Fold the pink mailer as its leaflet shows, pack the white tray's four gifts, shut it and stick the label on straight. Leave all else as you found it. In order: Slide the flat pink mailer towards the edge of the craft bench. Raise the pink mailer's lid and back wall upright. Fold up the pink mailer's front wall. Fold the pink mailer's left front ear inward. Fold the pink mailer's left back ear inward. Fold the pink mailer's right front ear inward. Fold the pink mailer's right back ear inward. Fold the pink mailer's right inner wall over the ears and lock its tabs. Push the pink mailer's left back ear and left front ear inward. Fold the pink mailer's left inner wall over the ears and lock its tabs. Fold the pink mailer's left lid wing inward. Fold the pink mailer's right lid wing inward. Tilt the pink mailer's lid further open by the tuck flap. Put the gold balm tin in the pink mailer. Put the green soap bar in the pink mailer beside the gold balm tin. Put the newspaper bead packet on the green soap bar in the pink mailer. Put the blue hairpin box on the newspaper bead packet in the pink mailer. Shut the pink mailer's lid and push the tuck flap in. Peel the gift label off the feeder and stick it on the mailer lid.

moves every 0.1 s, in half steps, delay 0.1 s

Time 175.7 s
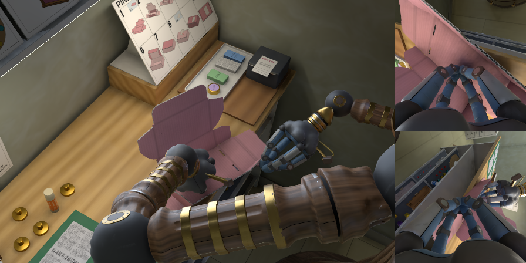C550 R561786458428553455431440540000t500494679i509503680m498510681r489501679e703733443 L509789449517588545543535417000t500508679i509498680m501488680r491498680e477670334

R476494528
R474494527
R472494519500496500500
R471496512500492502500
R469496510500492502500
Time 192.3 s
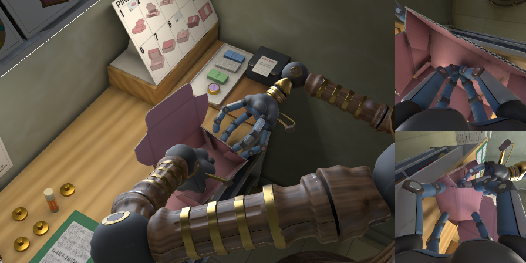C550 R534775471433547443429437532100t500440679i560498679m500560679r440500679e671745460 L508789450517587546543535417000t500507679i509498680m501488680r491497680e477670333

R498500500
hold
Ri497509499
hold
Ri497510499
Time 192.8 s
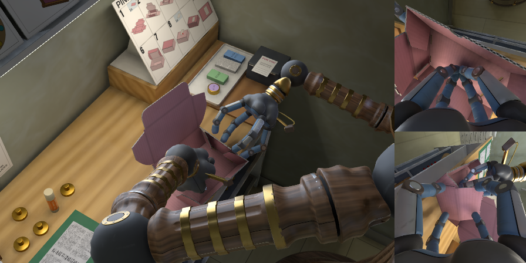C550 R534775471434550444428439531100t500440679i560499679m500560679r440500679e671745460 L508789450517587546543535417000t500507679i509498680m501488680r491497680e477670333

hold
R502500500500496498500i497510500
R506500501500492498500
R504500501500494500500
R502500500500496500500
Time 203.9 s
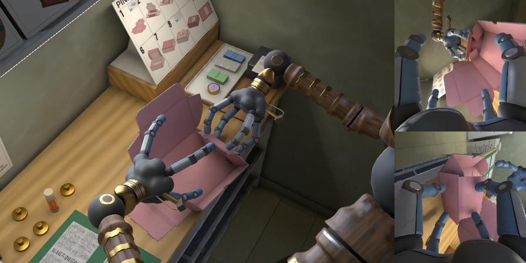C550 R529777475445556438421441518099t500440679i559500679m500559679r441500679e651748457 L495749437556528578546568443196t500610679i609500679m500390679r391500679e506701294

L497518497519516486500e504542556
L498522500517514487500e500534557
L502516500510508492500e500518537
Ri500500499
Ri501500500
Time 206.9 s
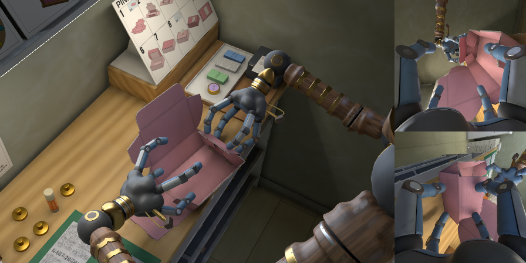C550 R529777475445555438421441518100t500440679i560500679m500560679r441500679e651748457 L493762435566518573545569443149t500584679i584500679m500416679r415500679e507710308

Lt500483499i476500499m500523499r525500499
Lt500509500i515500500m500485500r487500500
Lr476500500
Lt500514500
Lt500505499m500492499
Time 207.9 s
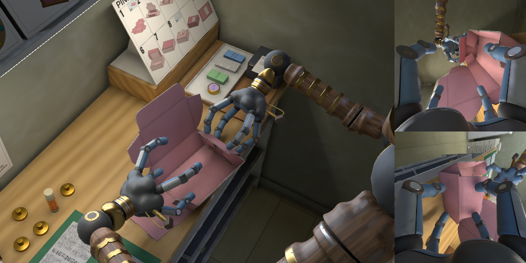C550 R529777475445555438421441518100t500440679i560500679m500560679r441500679e651748457 L493762435565518574545569444150t500584679i585500679m500415679r414500678e507710307

L502500498504500499500
L501500496509500496500t500503499
L499500494513500495500r501500500
L501500494516500493500
Ri501500499 L501502496514500493500t500503500
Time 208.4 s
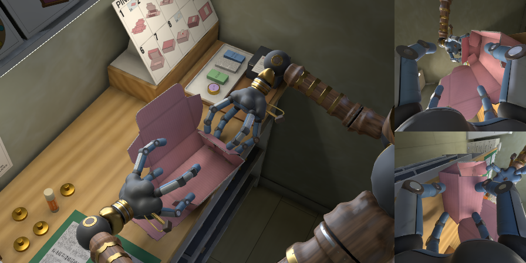C550 R529777475445555438421441518100t500440679i559500679m500560679r441500679e651748457 L493761434566511574547571448150t500585678i585500679m500415679r414500678e509712309

L499502496514500493500
L501502496516500491500r501500501
L501502496516500491500
Rm500499500 L501504496516498493500t500504500
L499502496516498493500r500501500e518526532
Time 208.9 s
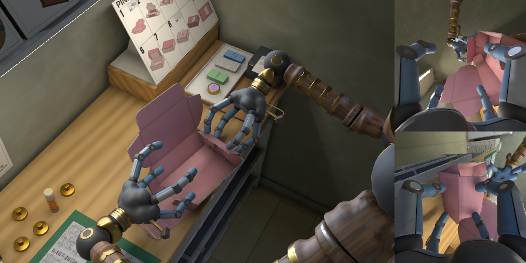C550 R529777475445555438421441518100t500440679i560500678m500560679r441500679e651748457 L491761432566496575553573457150t500584679i585500679m500415679r415499679e512717314

Ri499500500 L501502496513500495500t500505500e518526532
L504504499509500498500e508514522
hold
Lt500506499
hold
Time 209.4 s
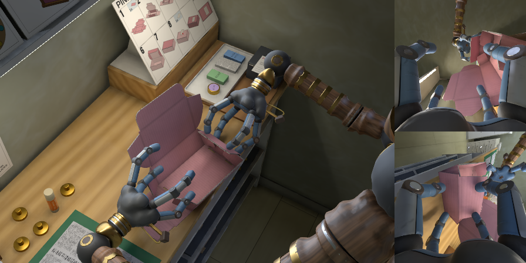C550 R529777475445555438421441518100t500440679i560500678m500560679r441500679e651748458 L491761431566489575556574462149t500584679i585500679m500415679r416500679e515721318

Ri500500501m499499501 L504500501t500511498i505500500m500496500r494501499
L503494503503500503500t500513498i506500500m500495500r492501499
L501490504507500506500i503500500m500497500r494501499
L499490504t500514498i506500500m500494500r494500500
L500492502503500503500t500509499i502500500m500497500r499499500
L500494502t500513498i507500499m500493500r495499500
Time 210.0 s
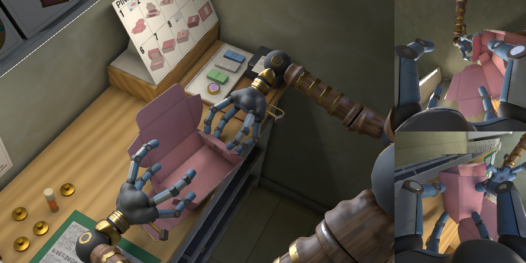C550 R529777475445555438421441518099t500440679i560500679m500560680r441500679e651748458 L490759432566488574554576464167t500596678i591500679m500409679r407501679e514721318

Rm499500499 L502496502t500512498e506508509
L502498502i505500500
Lt500506499m500498500r498500500
Ri500500499
Rm501500500 Lt500503500
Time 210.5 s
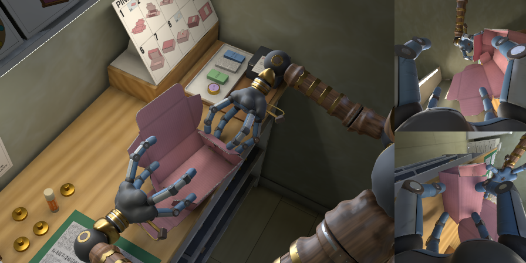C550 R529777475445555438421441518099t500440679i560500679m499559679r441500679e651748457 L490758432566488574554576463180t500603678i598500679m500403679r403500679e515722319

Lt500503500
L502504498502496498500t500502500
L497508495504490491500t500502499
Rm500501500 L495510495503488486500t500501499e531524509
L497510497498492489500t500501499e526522514
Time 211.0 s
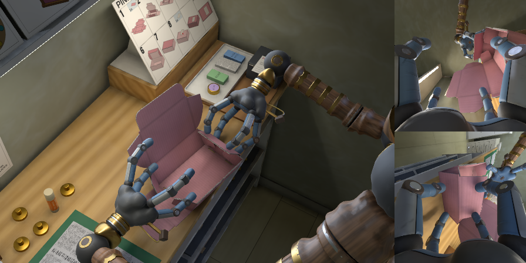C550 R529777475445555438421441518099t500440679i560500678m500559679r441500679e651748458 L489759432562485577560573466178t500600679i598500679m500403679r403500679e517723318

L500508502495498493500t500496500i496500500m500504500r504500500e511512515
L505508505497502497500t500495500i495500500e498502512
Ri500500501m500500501 L511508506496504501500t500494500m500505500r505503500e490496508
L513506507495506505500t500496500i495500500m500505500r502504500
L513506507495506505500t500494500i495500500m500505500r504504500
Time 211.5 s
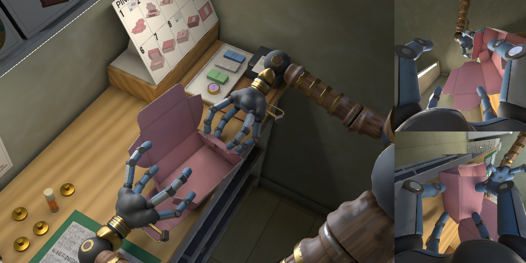C550 R529777475445555438421441518100t500440679i560500679m500560679r441500679e651748457 L489760432562486578562570464166t500593679i593500679m500407679r412496679e520726320

L511508506493504505500t500493500i495500500m500505500
L511508504492504507500t500495500i495500500m500505500r503504499
L512506502492504507500t500497500i495500500m500505500r501504499
L509506504493504503500i495500500m500505500
L505506503496502501500t500499500i496500500m500504500
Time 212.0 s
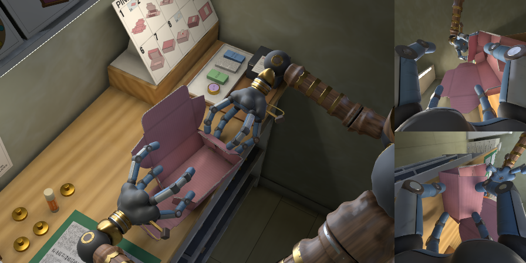C550 R529777475445555438421441518100t500440679i560500679m500560679r441500679e651748457 L491762433565494576556571458150t500584679i586500679m500415679r422496679e518724318

Rm500500499 Lt500498500i497500500
L504502501t500495500i489500500m500511500r507504500
Lt500486500i477500499m500523499r518504499
Ri500499499 L506502501t500480498i470500497m500530497r527504496
L508502502496500501500t500501500i506500500m500494500r492502500
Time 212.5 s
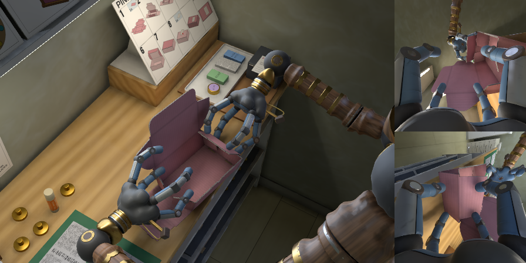C550 R529777475445555438421441518100t500440679i560500679m500560679r441500679e651748457 L491762433565495576555571457121t500573679i568500678m500433678r434499678e518724318

L510502502493500505500t500506500i512500501m500487501r484501501
Ri499500500 L508504500493500505500r478501501
L506506499495500505500t500498500i501500500m500499500r490502500
L506508501495500505500i495500500m500505500r500503500
L506510501493500505500t500491499i485500499m500515499r515503499
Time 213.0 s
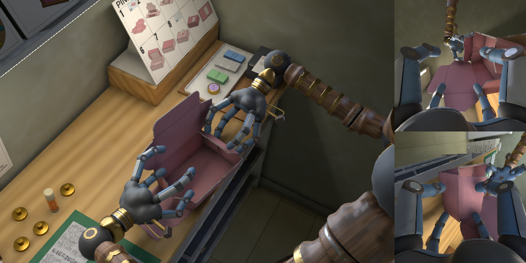C550 R529777475445555438421441518100t500440679i560500678m500560678r441500679e651748457 L492763433565502576552571453126t500572679i573500679m500427679r429497679e518723316

L506510501491500504500t500483498i473500496m500527496r528503496
L506508501491500504500t500474495i462500491m500538491r539502490
L506504501493500505500i474500493m500527493r525501493e489490496
L506504501493500505500t500490498i489500497m500511497r508501498e487488495
L506504501493500505500t500504502i508500503m500492503r490501504e489492496
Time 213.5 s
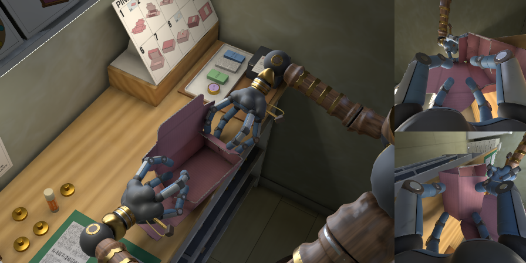C550 R529777475445555438421441518100t500440679i560500679m500560678r441500679e651748457 L493766434565510575549570448059t500544674i535500671m500466671r467500671e518722313

Ri500500501 L503504503493500505500t500509504i517500507m500483507r483500507e490494498
L504504501493500505500t500512504i520500506m500480506r479500506
L504506501495500503500t500511503i514500504m500486504r478501505
L503508503498502502500t500511502r478503504
Lt500510502r478504504
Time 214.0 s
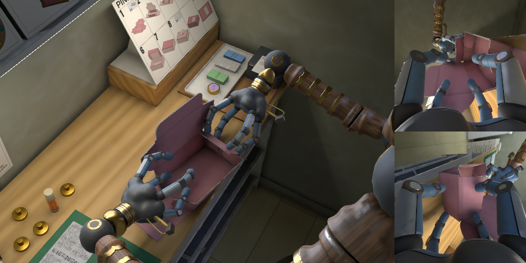C550 R529777475445555438421441518100t500440679i559500679m500560678r441500679e650748457 L493766433564517575547569444088t500552678i555500679m500445679r455497677e516720311

Lt500509501r477505503
Lt500508501r476506502
Lt500508501r476507502
Ri500500499 Lr476508501
L509512506r476509501
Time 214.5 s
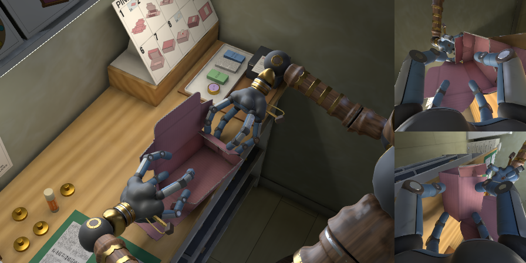C550 R529777475445555438421441518100t500440679i560500679m500560678r441500679e650748457 L493766433564519575545569444095t500558679i556500679m500444679r448495679e516719310

hold
Ri500499500 Lt500504500r478510500
Lr488508500
Lt500503500i499500499m500501499r492501498
Lt500496499i492500498m500508498r510496499
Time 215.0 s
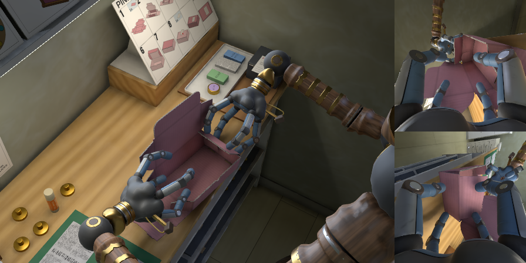C550 R529778476445555438421441518100t500440679i560500679m500560678r441500679e650748457 L493767434565519574546568442093t500556678i556500679m500444679r425506679e515719311

Lt500490498i484500496m500516496r523494498
Lt500486497i478500494m500522494r531496496
Ri500501500 Lt500493498i488500497m500512497r520498497
Lt500502500i501500500m500499500r507499499
Lt500508502i510500503m500490503r498500501
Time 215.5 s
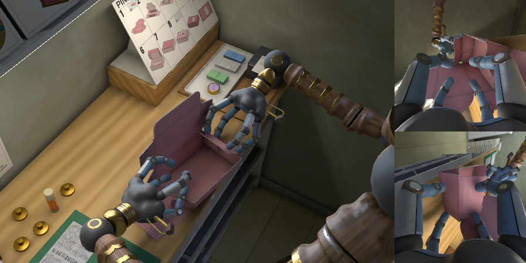C550 R529777475445555438421441518100t500440679i560500679m500560678r441500679e651748457 L494768434565517574546568444060t500542675i537500674m500463674r452500676e516720311

Lt500508502i512500503m500488503r494500502
Lt500508503i509500503m500491503r494500502
Lt500507502i507500502m500493502r494500502
Lt500507502i505500501m500495501r495500501
Ri500499500 Lt500507501i504500500m500496500r495500500
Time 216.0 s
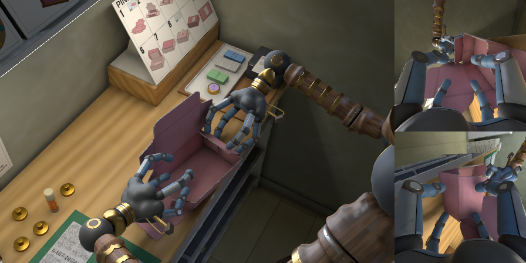C550 R529777475445555438421441518100t500440679i560500679m500560678r441500679e651748457 L493767434565517574546568443079t500548677i551500678m500449678r445500678e516720311

Rm500500501 Lt500507501i503500500m500497500r496500500
Lt500507501i503500500m500497500
Li502500501m500498501
Lr498500501
Rm500499500 Lr498500500
R500500498502500498500 Lt500507501
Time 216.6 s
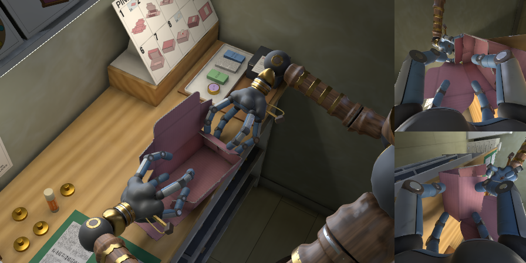C550 R529777475445555438421441518100t500440679i560500679m500560679r441500679e651748458 L493767434565517574546568443086t500550677i555500679m500445679r441500679e515719311

R496502491508498493500
R491502486510498490500 Li501500500m500499500
R491502486513500486500
R492502488515500485500m500499500
R494502491517500485500t500504499i494501499m500493499r506500499
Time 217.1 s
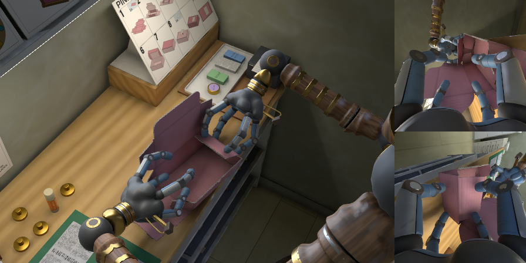C550 R527778473449563442417446513099t500440679i560499679m500559679r441500679e648748456 L493767434565518574546568443087t500550677i556500679m500444679r440500678e515719311

R495504493517498485500t500510498i485501497m500485497r515500497
R495506493517498485500t500518496i475500493m500474493r526500493
R497508493517500485500t500517496i476500493m500474492r523500493
R499508494517500485500t500496502i506499503m500505502r492500503
R499510494515498485500t500492504i511499505m499511505r488501505
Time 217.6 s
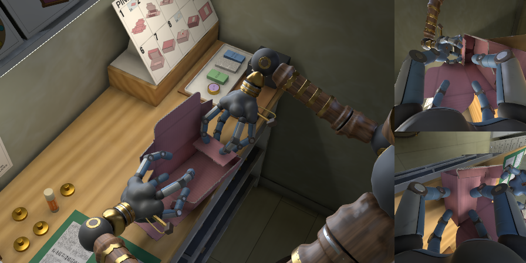C550 R526779472458578453411455505063t500457675i540501674m501540674r461499674e642748453 L493767434565517574546568443088t500551677i556500679m500444679r440500678e515719311

R499514494515500485500i515498506m499515506r486502505
R499512496513500488500i509497504m498509504r496500502
R500508498508500493500i506497502
Ri503497502m497502501r501500500
Ri501497501
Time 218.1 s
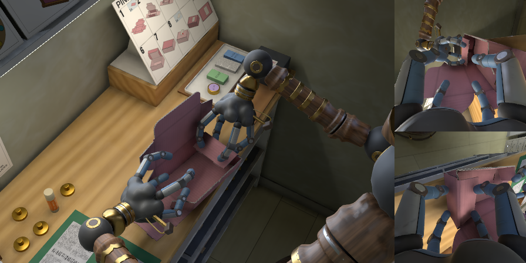C550 R525781471466586462407464501086t500449679i555501680m501555680r448500679e637748450 L493767434565517574546568443088t500551677i556500679m500444679r440500678e515719311

Ri499497500m497499499
R504504501503500497500t500503500i493498499m499497499r504500500
R506506501510500492500t500504499i490499497m499490497r506500498
R506508501515500487500t500505499i488499497m500487497r508500498
R503508503517500485500t500504499i489499497r506500498
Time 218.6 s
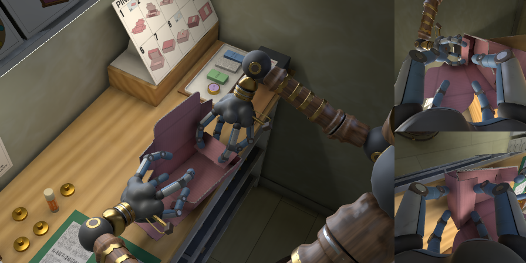C550 R526782471469588464406467500082t500452679i554501680m500554680r452500679e636748450 L493767434565518574546568443088t500551677i556500679m500444679r440500678e515719311

R503510503517500485500t500502499
R503512503515500487500
R505514503513500486500
R507518506513502486500
R507520506515502487500
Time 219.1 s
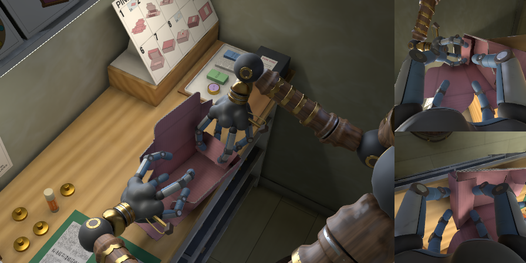C550 R526782471478595475403477496074t500455677i551501678m502549678r457500677e630747446 L493767433565517574546568443088t500551677i556500679m500444679r440500678e515719311

R505522505515500485500
R505524505516500483500t500502500i491498499m498492499r502500500
R509528508518500483500i489498499m498491499r503500500
R510530508518500483500t500503499i488498498m497490498r504500499
R510534510518502481500t500503499i486498498m497488498r505500499
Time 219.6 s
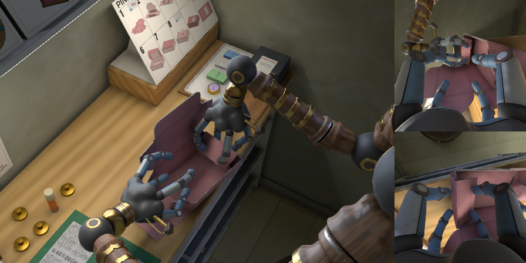C550 R526781471486598485401485494073t500457677i551502678m503549677r459500677e625746443 L493767433565517574546568443088t500551677i556500679m500444679r440500678e515719312

R512536511518502481500t500504499i485498498m498486498r505500498
Rt500504499i484498497m498485497r505500498
Rt500504499i482498497m498484497r505500498
R514538513510502490500t500503499i481498497m498483497r506500498
Rt500503499i479499496m498481497r507500498
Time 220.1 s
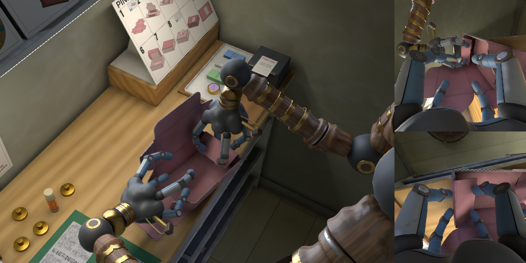C550 R525781471491599490401491494066t500462676i551501677m502548676r464499675e621745441 L493767433565517574546568443088t500551677i556500679m500444679r440500678e515719312

Rt500504499i478499496m498480496r508501497
R514534513506502493500t500502500i486499498m499488498r504501499
R512524511498502502500t500499500i497500500m500498500r500501500
R509514506490500508500t500498500i501500500m500501500r498500500
R507506504485500511500t500497500i501500500m499502500r497500500
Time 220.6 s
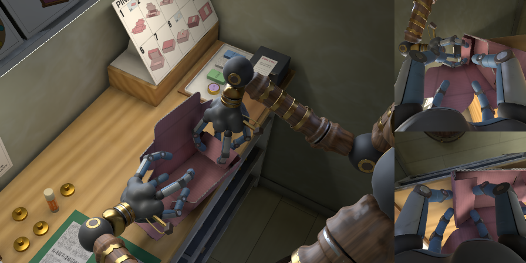C550 R526781471487598486401486495066t500463676i552502677m503549677r465499675e623746442 L493767434565518574546568443088t500551677i556500679m500444679r440500678e515719312

R505502503483500515500t500497500i502499500m498502500r496500500
R506498501482500517500t500497500i503499500m498503500r496500500
R507498504480500518500t500497500i503500500m498504500
R507498506477500520500r498500500
R507500506480500518500m499502500
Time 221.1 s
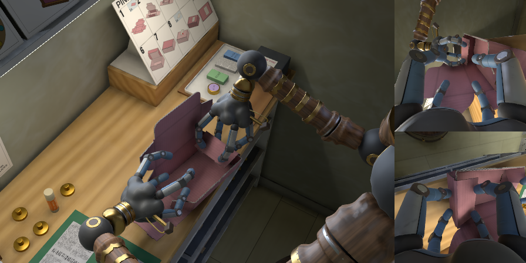C550 R526781471473591468404471499074t500459676i555501677m502553677r460499675e632747448 L493767434565518574546568443088t500551677i556500679m500444679r440500678e515719311

Ri498500499
Rr500501500
Ri497500500
Rm500499500
R502500500m500498500r501501500
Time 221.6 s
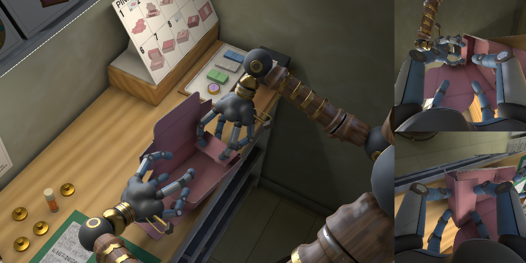C550 R526781471467587463406465501076t500458676i554501677m502554677r458498675e637748450 L493767434565517574546568443088t500551677i556500679m500444679r440500678e515719311

Ri498499500m500497500r501502500
Ri498499500m500496500r502502500 L504500501
Ri498499500m500496500 L501486496
Rm500496500 L496478491504498499500t500507502i502500501m500498501r497500501
L487480483507498497500t500520505i519500504m500481504r482500504
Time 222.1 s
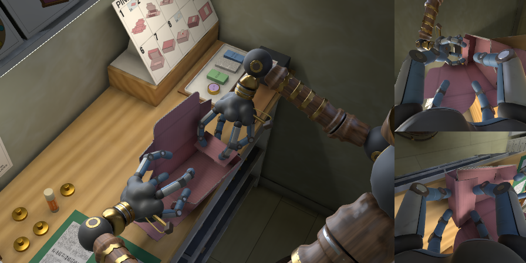C550 R526781472467587462406465501073t500458676i552501677m502551677r459499676e637748450 L493765433565517574546568443093t500556678i556500679m500444679r440500678e515719310

Rm500497499 L483486476509500496500t500539504i542500503m500458503r467500503
Rm500497499 L479490473509502496500t500546499i546500499m500454499r456500499
Rm500497499r502501500 L477490473509500496500i534500495m500466495r464500495e488494508
L477492475509500496500t500523494i516500496m500484496r474500493
L476488477509500496500t500516494r484500494
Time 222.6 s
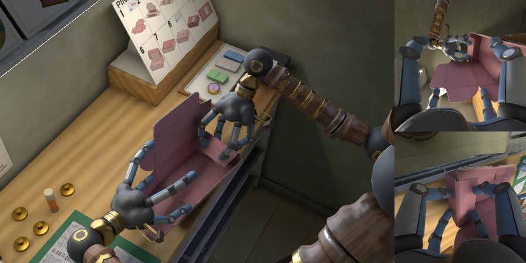C550 R526780472467587463406465501071t500458676i551501677m502548676r459500676e637748450 L487761426565508575550570449190t500604681i606500680m500394680r393500680e516719310

Ri499501500 L480482479509500496500t500511495r489500496
Rm499498500 L484478480509502494500r495500498
L485474483510502492500t500497502r504500502
L489478485508500493500t500494503r509500504
Ri498500499 L493488492t500494503r509500503
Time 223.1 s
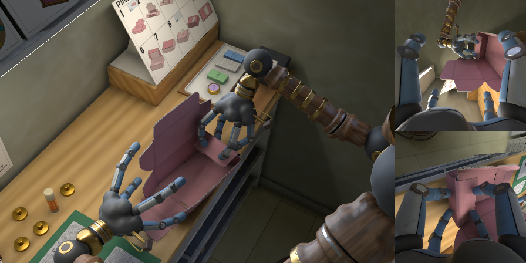C550 R526780472467587463406465501070t500458676i551502677m503548677r460499676e637748450 L481756421566498575554571455196t500614677i609500679m500391679r383500676e514718312

Ri498500500m498498500
Rr500501499 L504498501
hold
Rm498499500
Li501500500m500499500
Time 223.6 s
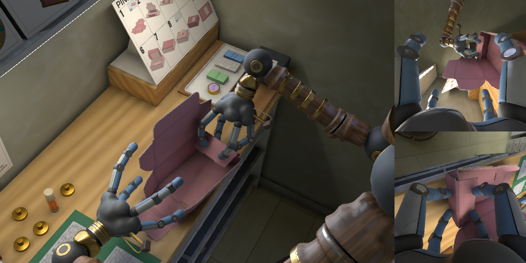C550 R526781471467587462406465501070t500458676i549502677m502548677r459500675e637748450 L480755420566497575555571456196t500610679i609500679m500391679r390500679e514718312

Lt500505497i506500497m500494497r495500498
Lt500515491i515500492m500485492r485500492
Lt500522484i523500486m500477486r477500486
Rr501500500 Lt500521483i522500485m500478485r477500485
Li515500490m500485490
Rm499500499 Lt500505495
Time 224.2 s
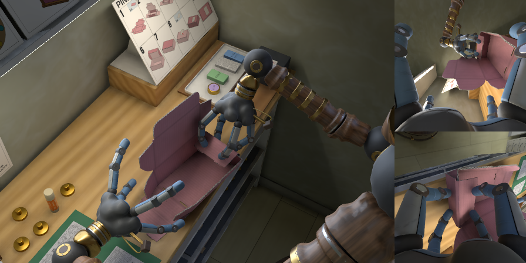C550 R526781471467587462406465501070t500458676i549502677m502548677r459500675e637748450 L480755420566497575555571456196t500634661i633500665m500367665r366500665e514718312

Li503500498m500497498
hold
R502500500498500502500t500498501i501499500m499502501r498500501 L505502503
R502498500492500507500t500489502i507499501m498508502r486500503 L517514514502500498500e499504514
R502498498490500508500t500488502i508498501m498511502r482501503 L530524525
Rt500490502i506499501m498510502 L533522529503500497500
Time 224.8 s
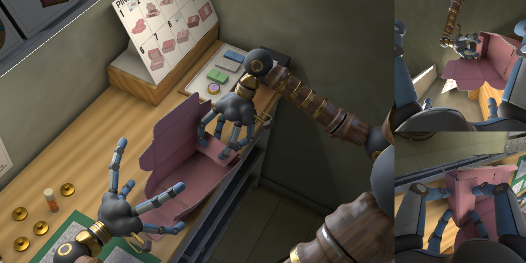C550 R526780471465585460407463502076t500454677i551501677m501550677r456499677e638748451 L482756421566496575555571456196t500637659i638500662m500362662r363500662e514719313

R504500501497500503500t500495501m499507502r494500501 L534514532503500497500
Rt500497501m500501501 L534508532502500498500
Ri501500501m501498500 L536504534e510512510
L537500537502500500500e508510510
Ri501499501 L534498534e510510510
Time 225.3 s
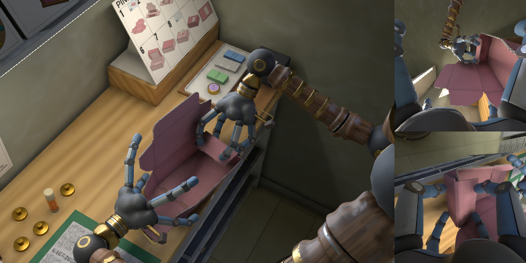C550 R526780471463583458408460503096t500444679i557500679m499559679r443500679e639748452 L490760430566492575557571458196t500637659i638500662m500362662r363500662e518724317

Rm500499500 L520498521e506506509
Ri500499500m500499500 Le501502506
L502498500500500498500
hold
Ri499500499
